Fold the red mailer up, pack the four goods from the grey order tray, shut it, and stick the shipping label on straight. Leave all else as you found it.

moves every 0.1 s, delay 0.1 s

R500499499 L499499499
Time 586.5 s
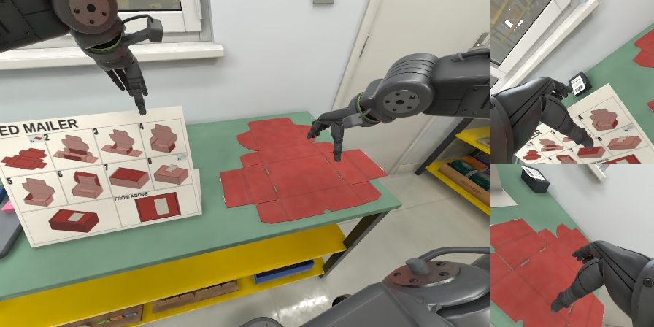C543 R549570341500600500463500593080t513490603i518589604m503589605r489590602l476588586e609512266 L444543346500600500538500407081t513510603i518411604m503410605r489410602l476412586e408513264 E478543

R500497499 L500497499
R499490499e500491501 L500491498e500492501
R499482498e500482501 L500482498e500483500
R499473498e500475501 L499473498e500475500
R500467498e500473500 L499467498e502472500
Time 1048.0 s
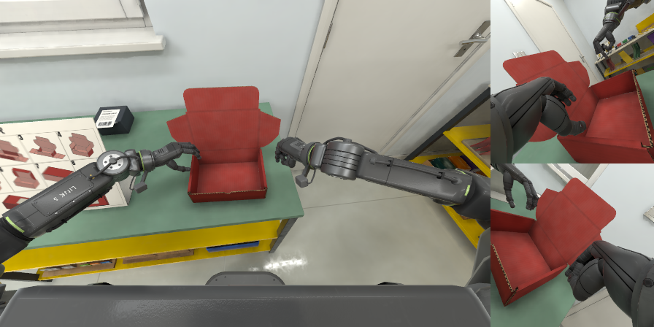C555 R526611332480596520450473582000t517537567i514540604m505537563r492534556l481532550e616572273 L458619335555581521438556445040t513487604i518435605m503435606r490434602l477433592e380586253 E500554

R524500500499506504500 L498498495496481492500
R524499500499506504500 L499497495495482493500
R524499499499506504500 L498494495494482495500
R524500499499506504500 L494492495492484500500
R523500499499506505500 L489492494489485505500
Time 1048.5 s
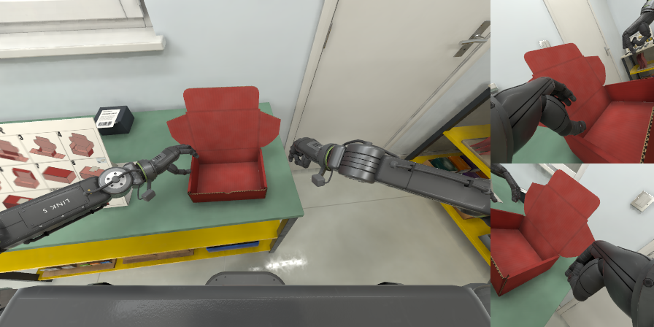C555 R536611332476595520458471586000t517537567i514540604m505537563r492534556l481532550e621569265 L458618334557576531462557427040t513487604i518435605m503435606r490434602l477433592e376575253 E500554

R522500499499506505500 L489493493486486508500
R522499500499506505500 L490493492484487509500
R520499500499505504500 L493494492485489508500
R517499499499504503500 L495495493487492507500
R511499499 L497496494492495505500
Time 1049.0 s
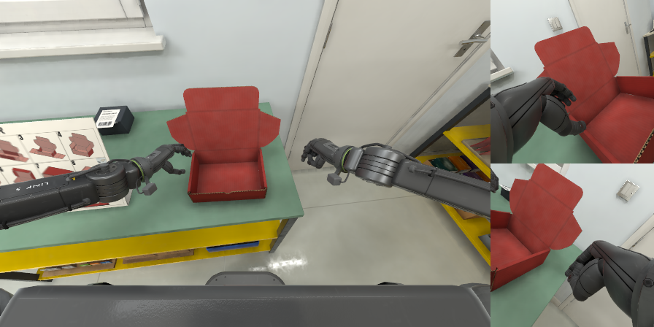C555 R545611332471593521468470590000t517537567i514540604m505537563r492534556l481532550e625565257 L453614332544586527475540412040t513487604i518435605m503435606r490434602l477433592e373559257 E500554

hold
R502500499
hold
hold
hold
B499502501
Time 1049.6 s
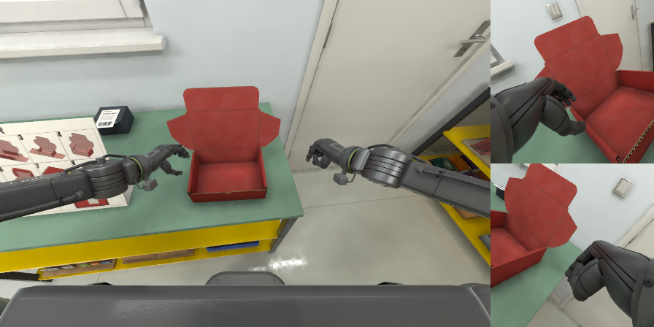C555 R548611332470593521470470591000t517537567i514540604m505537563r492534556l481532550e626563255 L452614330538590522478532408040t513487604i518435605m503435606r490434602l477433592e373557257 E500554

B496510504
B492523508
B487536513
B483546517
L496500498500500499500 B480553520
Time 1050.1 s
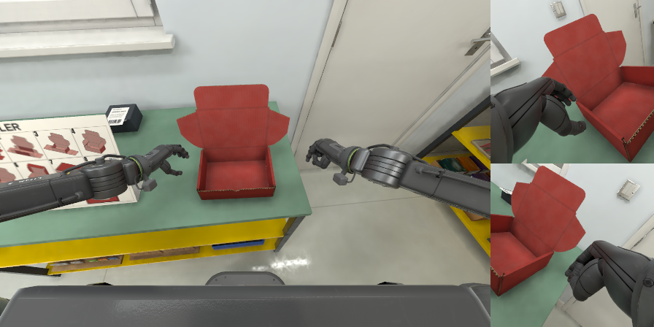C555 R547611332470593521470470591000t517537567i514540604m505537563r492534556l481532550e624563254 L451613330538590522477532408040t513487604i518435605m503435606r490434602l477433592e371557256 E500554

B479556521
B479556521
B481552520
B483544517
B487534513
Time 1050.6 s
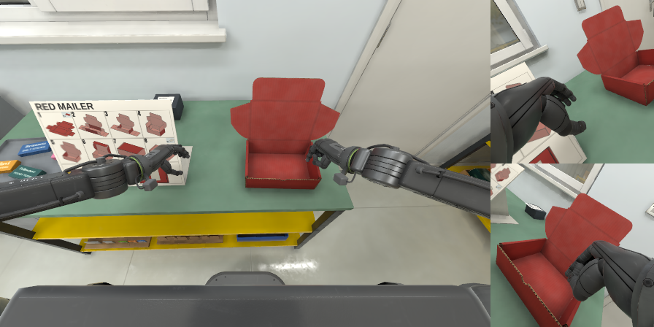C555 R548611332470593521470470591000t517537567i514540604m505537563r492534556l481532550e626563255 L452614330539589522478532408040t513487604i518435605m503435606r490434602l477433592e374557257 E500554

B492522508
hold
B500504501
B501508500
B501514500
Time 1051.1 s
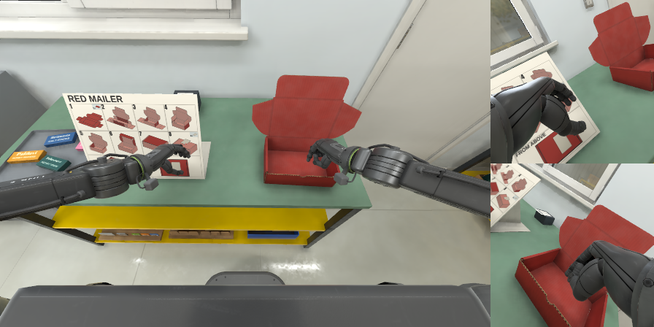C555 R549611332470593521470470591000t517537567i514540604m505537563r492534556l481532550e626563255 L453614331539589522478532408040t513487604i518435605m503435606r490434602l477433592e373557258 E500554

B500520500
B500527500
B501533500
B501537500
B501542500
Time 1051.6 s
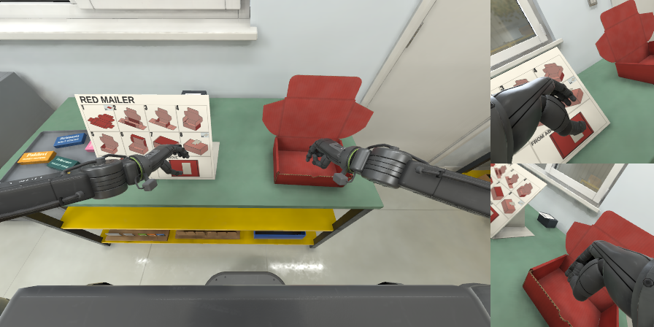C555 R548611332470593521470470591000t517537567i514540604m505537563r492534556l481532550e625563255 L452613331539589522478532408040t513487604i518435605m503435606r490434602l477433592e373557258 E500554

B501547500
B501551500
B501555501
B501559501
B501562500
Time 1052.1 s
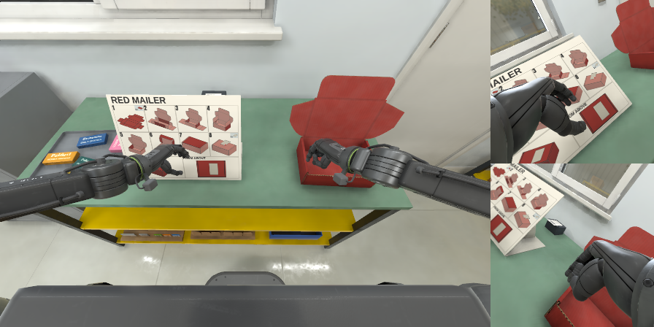C555 R548611332470593521470470591000t517537567i514540604m505537563r492534556l481532550e625563255 L452614330539590522478532408040t513487604i518435605m503435606r490434602l477433592e373557257 E500554

B501565500
B501567501
B501569501
B502571500
B502572500
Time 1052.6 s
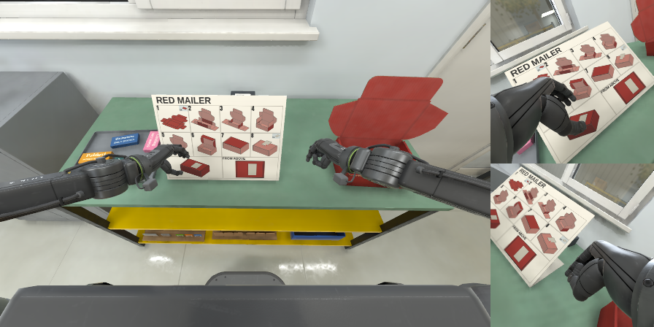C555 R548611332470593521470470591000t517537567i514540604m505537563r492534556l481532550e626563255 L452614330539589522478532408040t513487604i518435605m503435606r490434602l477433592e373557257 E500554

B501572500
B501571501
B501571501
B502570500
B502569500
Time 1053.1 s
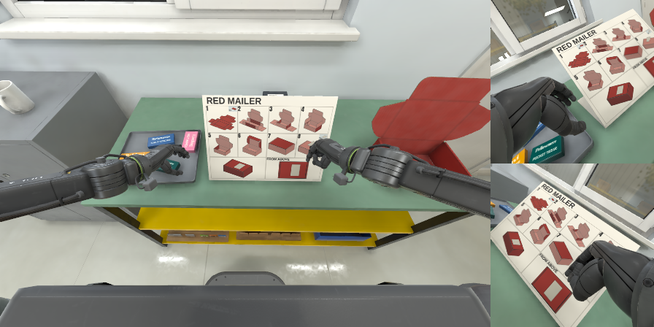C555 R548611332470593521470470591000t517537567i514540604m505537563r492534556l481532550e626563255 L452614330539589522478532408040t513487604i518435605m503435606r490434602l477433592e373557257 E500554

B501566501
B501564501
B501561500
B501558500
B501554500
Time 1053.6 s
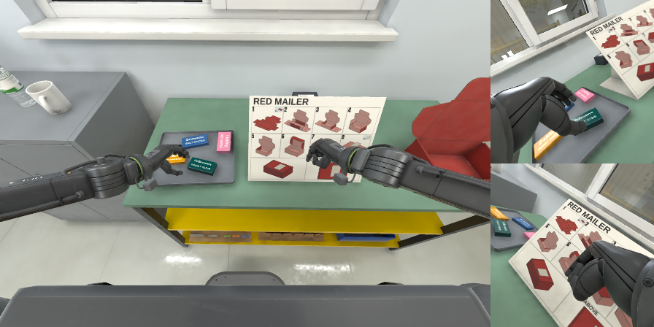C555 R548611332470593521470470591000t517537567i514540604m505537563r492534556l481532550e626563255 L452614330539589522478532408040t513487604i518435605m503435606r490434602l477433592e373557257 E500554

B501549500
B501545500
B501540501
B501535500
B501530500
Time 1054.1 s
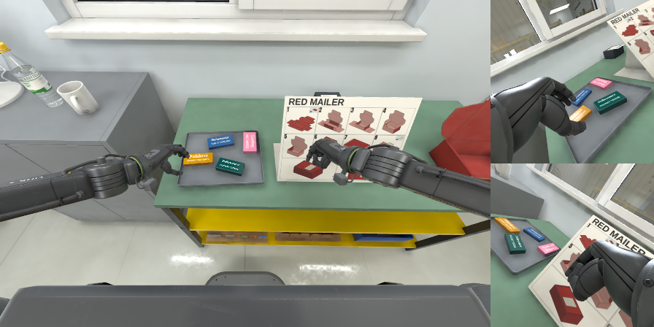C555 R548611332470593521470470591000t517537567i514540604m505537563r492534556l481532550e626563255 L452614330539589522478532408040t513487604i518435605m503435606r490434602l477433592e374557257 E500554

B500524500
B500518500
B500513500
B500507500
hold
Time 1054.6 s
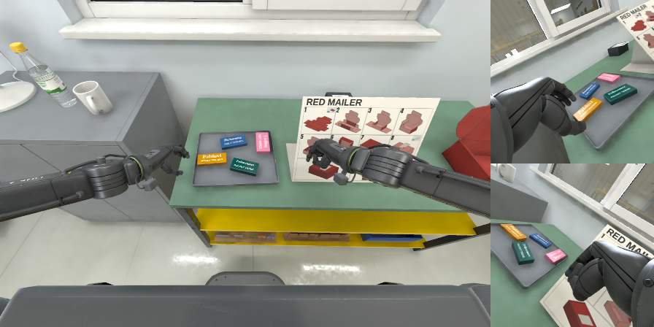C555 R548611332470593521470470591000t517537567i514540604m505537563r492534556l481532550e626563255 L452614330539589522478532408040t513487604i518435605m503435606r490434602l477433592e374557257 E500554

hold
hold
hold
hold
Ri500498500
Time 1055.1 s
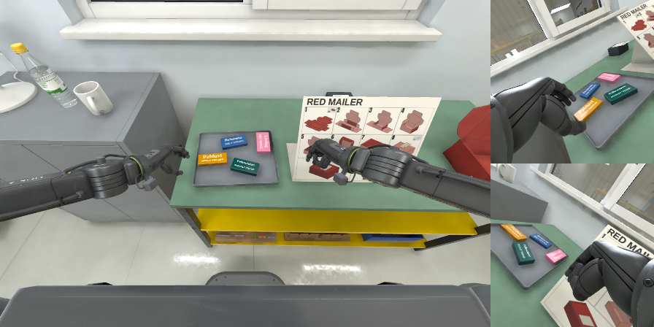C555 R548611332470593521470470591000t517537567i514540604m505537563r492534556l481532550e625563255 L452614330539589522478532408040t513487604i518435605m503435606r490434602l477433592e373557257 E500554

Rt500500507i500505502m500500503r500500501
Rt499493525i499521504m499502517r500498511l500499505
Rt497472536i500539502m498519535r499509533l500501522
Rt496457529i502540499m499546538r498539545l497521539
Rt497461514i502526498m499545526r498554535l494551532
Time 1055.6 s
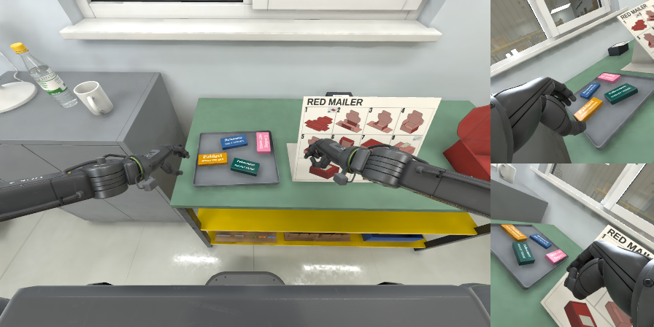C555 R548611332470593521470470591004t516531590i514559608m504539580r491532568l482531557e626563255 L452614330539589522478532408040t513487604i518435605m503435606r490434602l477433592e373557257 E500554

Rt498475501i503514497m500532509r499548514l494551516
Rt499489498i502507498m500515500l498533500
Rm500508499r500510498l501513495
Rt500502500i501499500m500501499r500501499l501502499 Lt500501500i500499500m500499500r500499500l500499500
R495501501499502499500t500504501i501495501m500496500r500496500l501500500 L500500501t500506500i500494500m500493500r500494500l500493500
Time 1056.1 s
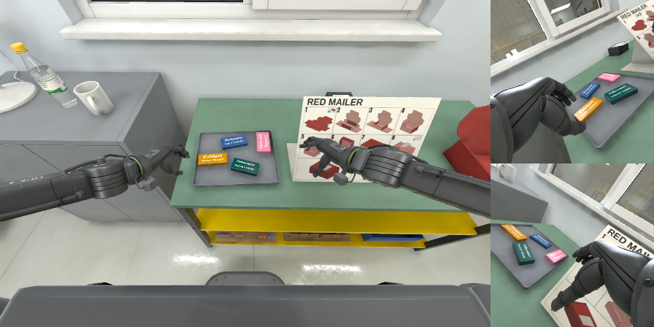C555 R548611332470593521470470591080t513491604i517588604m503587605r490588602l476583588e626563255 L452614330539589522478532408040t513487604i518435605m503435606r490434602l477433592e373557257 E500554

R488504504498505498500t500505501i500494501l500500501 L500501503499499501500t500512500i500488500m500488500r500488500l500491499
R476510509497509497500t500504501i500498501m500499500r500495500l500498501 L499503506499498502500t500514500i500486500m500486500r500487500l500490498
R466515513496512496500t500511502i500496501m500499500 L499504510498497503500r500490500l500493498
R459518515495515495500t500501500i500499500m500501500 L498505512498496503500l500495498
R457519515494516494500t500507501i500496500m500497500 L499505512497496504500l500497499
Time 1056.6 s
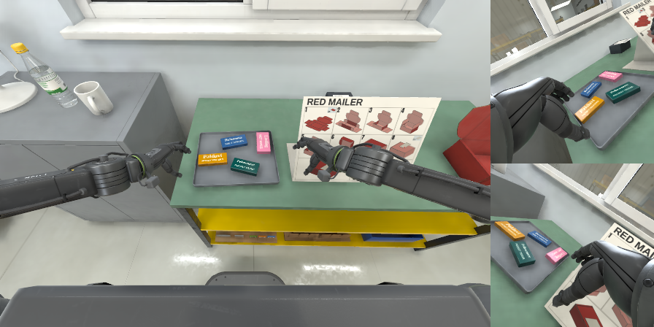C555 R542614335475595520477474594073t513497605i518583606m503584605r490583602l477581589e621570263 L452615333537590522479531407067t512500604i518420605m503421606r490420602l477421590e374557260 E500554

R456519515494517494500t500514501i500493501m500495500 L498505512497496504500
R456518515495517494500t501522500i500489501m500493500e445533549 L499505512497496504500
R456516514495516494500t500493498i500503499m500501500l500502499e443522547 L498505512498496504500
R455515512494515494500m500503500e447484559 L499504511498496503500
R457514513494515494500m500503500e445447568 L499504511498496503500
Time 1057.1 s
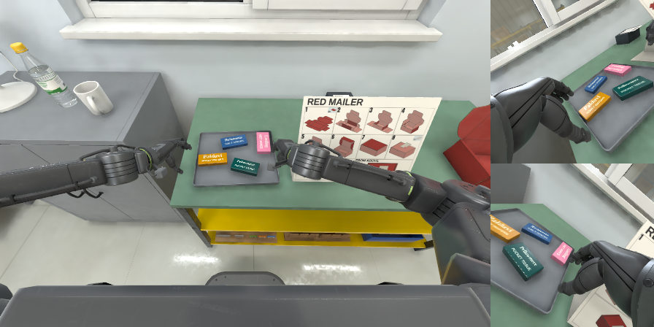C555 R524622341487598516499484599049t513514606i518573607m503578605r490582602l477581589e601586284 L451617338531593519483525405070t512502604i518419605m503419606r490419602l477418589e376557265 E500554

R461515516495516494500e437430567 L499504511498496503500
R466518517495516493500t500498500e432440552 L498505512498496504500
R469523515495514494500e433462535 L498505512498496504500
R472529511494511495500e439482521 L499505512497496504500
R477535508495508497500e450500511 L500504512497496504500
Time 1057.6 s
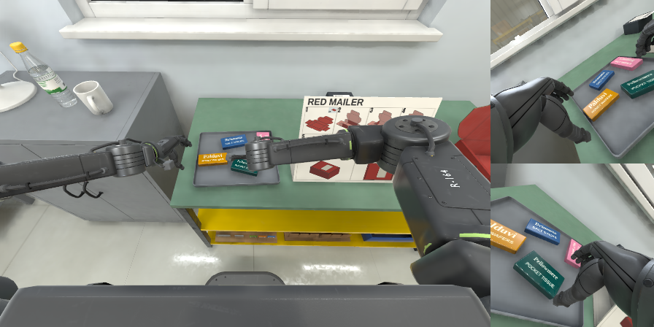C555 R507631348497600509520492598072t513497604i518582605m503582605r490582602l477581589e575565308 L450619343525595518487521403070t512502604i518419605m503419606r490419602l477418589e379557271 E500554

R484536505496506498500 L501503511497496504500
R491533502 L501503509498497503500
R497524499 L501502506499498502500
R500513498
R501505498
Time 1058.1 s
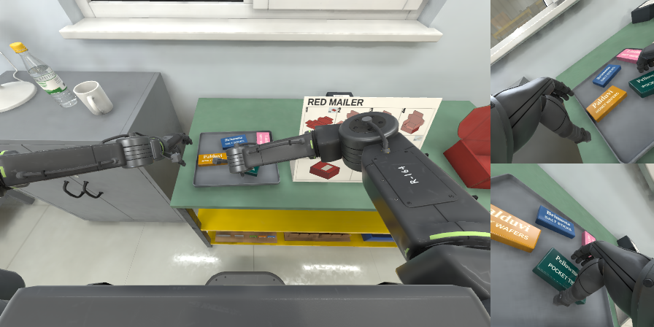C555 R501645350501600503528497596072t513497605i518582605m503582605r490582602l477581589e560569310 L450622348520597515491517402070t512502604i518419605m503419606r490419602l477418589e382557276 E500554

hold
hold
hold
Rt500505500i500495500m500495500r500495500l500495502
hold
Ri500495500m500495500r500495500l500495502
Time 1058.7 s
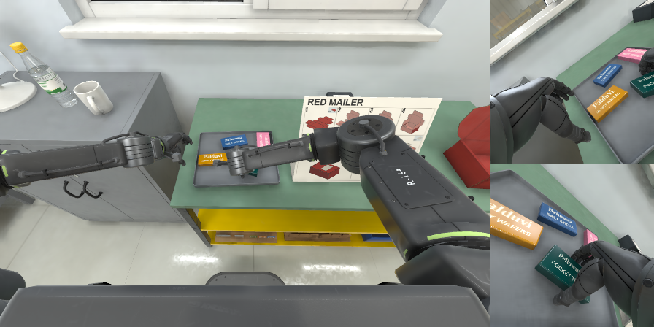C555 R501646350501600503528496596070t513498605i518581605m503581605r490581602l477580590e560570310 L450622348519597515491517402070t512502604i518419605m503419606r490419602l477418589e382557276 E500554

Rt500504500i500495500m500495500r500495500l500495501
Rt500504500i500495500m500495500r500495500l500495500
Rt500504500i500495500m500495500r500495500
Rt500504500i500495500m500495500r500495500l499497500
Rt500504500i500495500m500495500r500495500l499495500
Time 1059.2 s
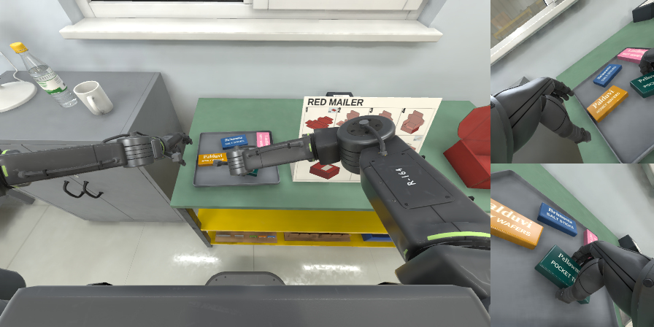C555 R501646350501600503528496596055t513505605i518572605m504572605r490573602l477571592e560570310 L450622348519597515491517402070t512502604i518419605m503419606r490419602l477418589e382557276 E500554

Rt500504500i500495500m500495500r500495500l500495500
Rt500499500i500499500m500495500r500495500l500496500
Rt500505500i500498500m500499500r500495500l500499500
Rt500515499i500495499m500499499
Rt501525497i500490499m500497499r500498500l500499500
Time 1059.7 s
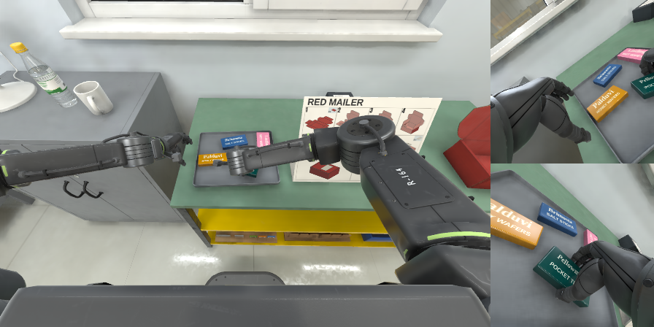C555 R501646350501600503528496596050t513505605i518568605m504567606r490567602l477566592e560570310 L450622348519597515491517402070t512502604i518419605m503419606r490419602l477418589e382557276 E500554

Rt500525496i500489499m500495499
Rt500525496i500487499m500493499r500497499
Ri500486498
Rt499523496l501498500
R501492499t499524496
R501483499e503488502
